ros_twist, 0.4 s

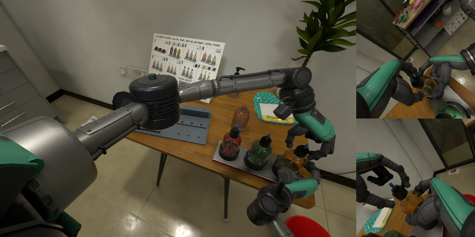R 508 -152 837, 96 11 -26, 11 -99 0, 55, tips 14 8 124, 24 77 126, 6 78 125, -10 43 56, -22 41 51. L 513 -145 894, 1 -2 -100, 22 97 -2, 39, tips 15 -20 124, 24 -74 125, 6 -74 125, -10 -41 64, -22 -40 57. Base. Head 27 39. Camera 128 39 1303, 61 35 -71, 45 -89 -5

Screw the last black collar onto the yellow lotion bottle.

right_twist: {linear: {x: 0.000, y: 0.000, z: 0.000}, angular: {x: 0.00, y: 0.00, z: 0.00}}
right_gripper: {position: 0.040}
right_thumb: {thumb_x: 0.000, thumb_y: 0.000, thumb_z: 0.000}
right_index: {index_x: 0.000, index_y: 0.000, index_z: 0.000}
right_middle: {middle_x: 0.000, middle_y: 0.000, middle_z: 0.000}
right_ring: {ring_x: 0.000, ring_y: 0.000, ring_z: 0.000}
right_little: {little_x: 0.000, little_y: 0.000, little_z: 0.000}
left_twist: {linear: {x: -0.004, y: 0.000, z: -0.002}, angular: {x: 0.01, y: 0.00, z: 1.07}}
left_gripper: {position: 0.039}
left_thumb: {thumb_x: 0.000, thumb_y: 0.000, thumb_z: 0.000}
left_index: {index_x: 0.000, index_y: 0.000, index_z: 0.000}
left_middle: {middle_x: 0.000, middle_y: 0.000, middle_z: 0.000}
left_ring: {ring_x: 0.000, ring_y: 0.000, ring_z: 0.000}
left_little: {little_x: 0.000, little_y: 0.001, little_z: 0.003}
cmd_vel: {linear: {x: 0.000, y: 0.000}, angular: {z: 0.000}}
head: {pan: 0.00, tilt: 0.00}
